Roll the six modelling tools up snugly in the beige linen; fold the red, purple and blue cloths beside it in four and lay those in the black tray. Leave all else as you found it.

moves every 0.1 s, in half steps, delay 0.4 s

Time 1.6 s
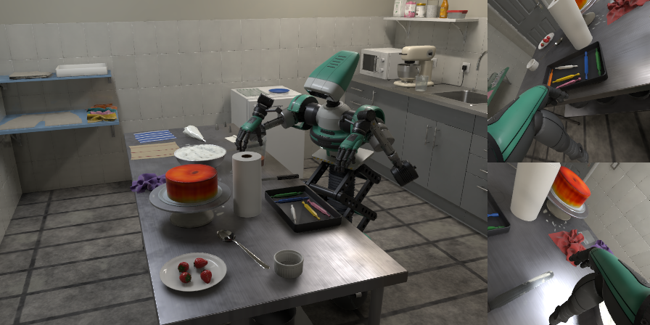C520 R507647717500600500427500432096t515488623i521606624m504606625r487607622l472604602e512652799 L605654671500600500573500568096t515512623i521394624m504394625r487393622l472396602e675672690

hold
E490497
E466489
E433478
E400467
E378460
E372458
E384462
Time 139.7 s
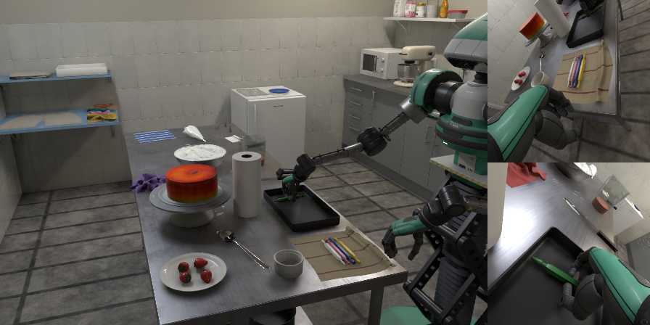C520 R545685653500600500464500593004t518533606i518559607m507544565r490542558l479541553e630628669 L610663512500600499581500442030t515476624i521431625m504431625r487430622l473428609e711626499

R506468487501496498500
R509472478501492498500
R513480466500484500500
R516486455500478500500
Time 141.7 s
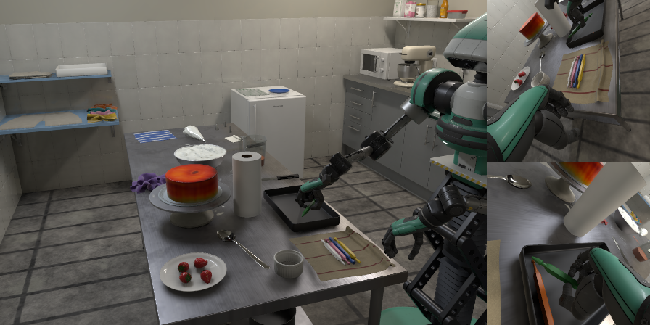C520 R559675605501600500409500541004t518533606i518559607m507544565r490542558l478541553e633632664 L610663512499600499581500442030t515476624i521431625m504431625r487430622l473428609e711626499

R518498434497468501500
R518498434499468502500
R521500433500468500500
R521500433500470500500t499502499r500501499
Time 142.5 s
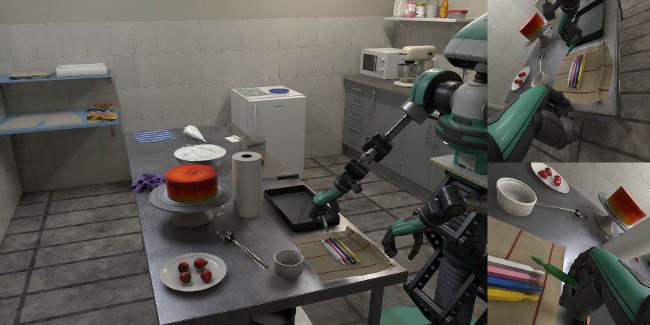C520 R568674575500600501400500494004t518533606i518559607m507544565r490542557l478541552e631631654 L610663512499600499581500442030t515476624i521431625m504431625r487430622l473428609e711626499

R520512443500482500500
R518514449499486502500
R514516460499490502500e501494475
R511518472498492499500
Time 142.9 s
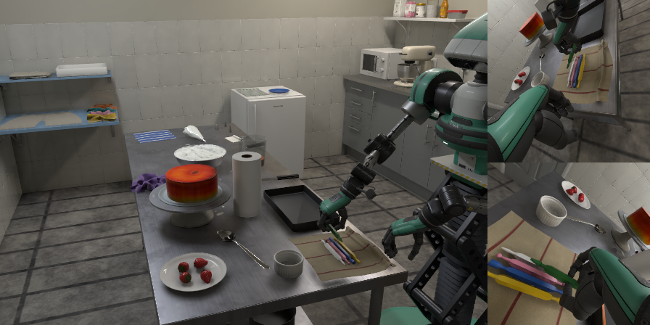C520 R572676563501600500402501479004t517533607i518559607m507544565r490542557l478541552e632630647 L610663512499600499581500442030t515476624i521431625m504431625r487430622l473428609e711626499

R505518483
R502516492
R503512497
R503508499
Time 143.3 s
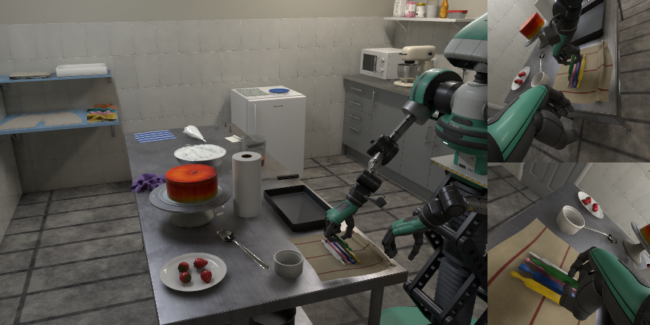C520 R575680554501600500404501470004t517533607i518559607m507544565r490542557l478541552e632628641 L610663512499600499581500442030t515476624i521431625m504431625r487430622l473428609e711626499

hold
hold
hold
R500500500
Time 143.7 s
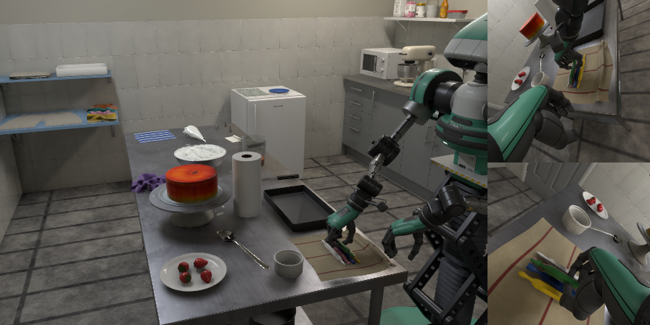C520 R576682553501600500404501470004t517533607i518559607m507544565r490542557l478541552e633629640 L610663512499600499581500442030t515476624i521431625m504431625r487430622l473428609e711626499

hold
R498506499501506503500
R496510499501510503500
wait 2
R500498500500502500500
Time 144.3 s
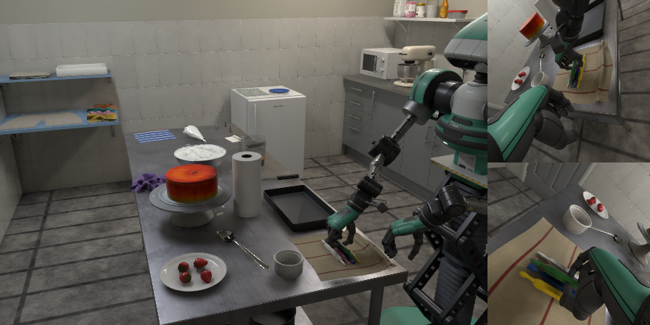C520 R575683553500600500404500472004t517533607i518559607m507544565r490542557l478541552e633629639 L610663512499600499581500442030t515476624i521431625m504431625r487430622l473428609e711626499

hold
hold
Rt500501499i501497499
Ri500499500
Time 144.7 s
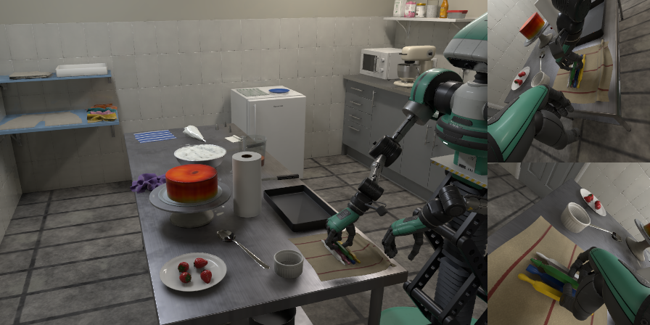C520 R575684553500600501403500475004t517533607i518559607m507544565r490542557l478541552e634629638 L610663512499600499581500442030t515476624i521431625m504431625r487430622l473428609e711626499

Rt500499500i500501500
Rt500498500i500501500
Rt500497500i500502500
Rt500497500i500503500
Rt500497500i499505500m500500503r500500502l500500502
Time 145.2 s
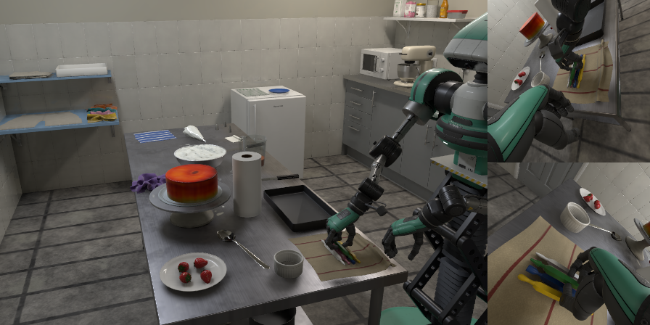C520 R575684553500600501403500476004t517533607i518559608m507544565r490542557l478541552e634629637 L610663512499600499581500442030t515476624i521431625m504431625r487430622l473428609e711626499

Rm500500506r500499504
Rm500500506l501497503
Rm500500506l501498503
Rr500500502l501499503
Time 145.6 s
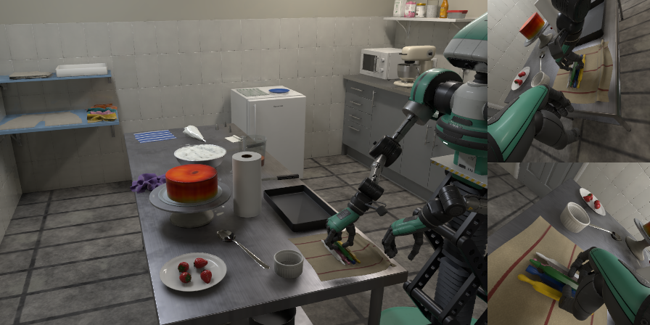C520 R575684553500600501403500476009t517529607i518562608m507544565r490542557l478541552e634629637 L610663512499600499581500442030t515476624i521431625m504431625r487430622l473428609e711626499

Rr500500502l500500502
Rm500500501r500500502l500500502
Rr500500502l500500502
Rr500500502
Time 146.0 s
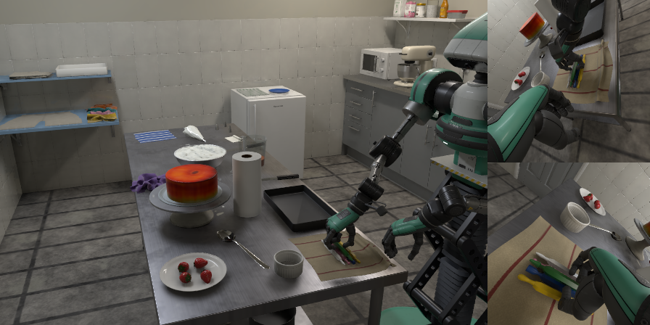C520 R575684553500600501403500476012t517528607i517565608m507544572r490541561l479539556e634629637 L610663512499600499581500442030t515476624i521431625m504431625r487430622l473428609e711626499

Rt500497500i500503500
R500494500t499492500i499509500r500499501
R499488502t498488503i498514502r500499501
R498478506500502500500t497486509i498516510
R498472514500506500500t498486515i499514517
R493468529500512500500t501483514i499516514
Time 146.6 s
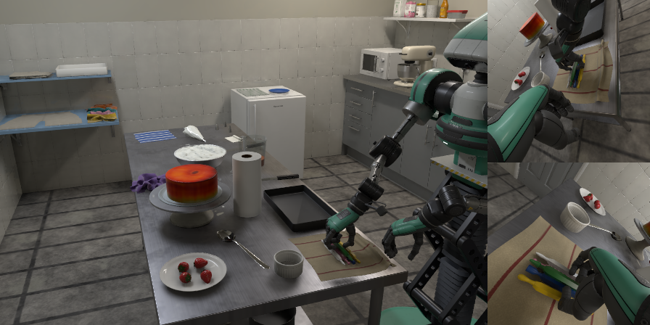C520 R575684553500600501403500476014t517526607i517567608m507544574r490541565l478539559e634629637 L610663512499600499581500442030t515476624i521431625m504431625r487430622l473428609e711626499

R490470545500518500500t501482509i500516506
R488472557500526500500t501487502
R486478567500532500500t499493500
R486486565500534500500e497504530
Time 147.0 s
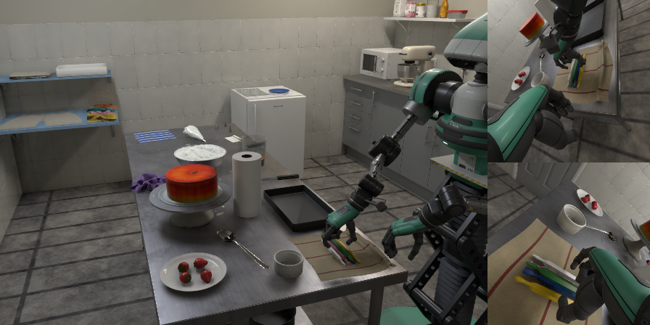C520 R574678556500600500402500480047t515505622i515591625m507544574r490540566l478539559e633629640 L610663512499600500581500442030t515476624i521431625m504431625r487430622l473428609e711626499

R486490558500536500500
R487494548500536500500
R489498541501536498500
R491500537501536498500
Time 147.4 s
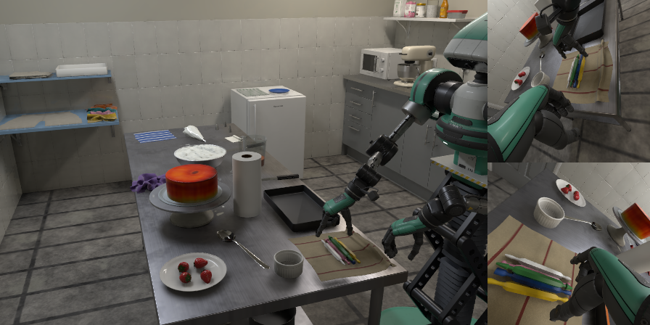C520 R572673569499600500400499501066t515492624i515601625m507544574r490540566l478539559e632631647 L610663512499600500581500442030t515476624i521431625m504431625r487430622l473428609e711626499

R491500537502536501500
R489500536502536501500
R489500536500534500500
R491498537500534500500
